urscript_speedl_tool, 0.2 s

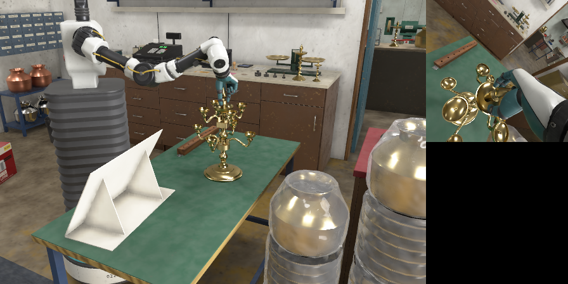R 40 399 1478, 0 100 0, 36 0 93, 44, tips 15 17 124, 24 76 125, 6 76 125, -10 41 66, -21 38 59. Base. Camera 740, 0 37 93, 100 1 0

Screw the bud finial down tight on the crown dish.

speedl(in_tool([0.000, 0.000, 0.000, 0.00, 0.00, 0.00]), a=5)
rq_move(163)
set_thumb([-0.002, 0.026, -0.001])
set_index([0.000, -0.025, 0.000])
set_middle([0.000, -0.025, 0.000])
set_ring([0.000, 0.000, 0.000])
set_little([0.000, 0.000, 0.000])
set_base([0.000, 0.000, 0.00])
